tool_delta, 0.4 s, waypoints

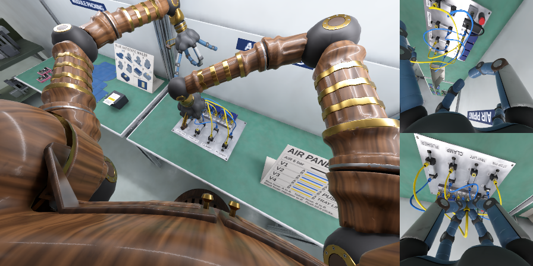R -13 597 465, 21 92 32, -48 -19 86, 9, tips 0 -14 178, 15 1 178, 1 15 177, -13 -1 177. L -13 479 726, 40 90 -17, -51 37 77, 20, tips 0 20 163, 146 0 157, 0 -20 163, -144 0 159. Base. Camera 873, 0 86 50, 100 0 0

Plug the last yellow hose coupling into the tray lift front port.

R562494535504499530491t500516490i476498485m499477485r523501485 L539565489491517471499t500500500i500500500m500500500r498500498 B500500500
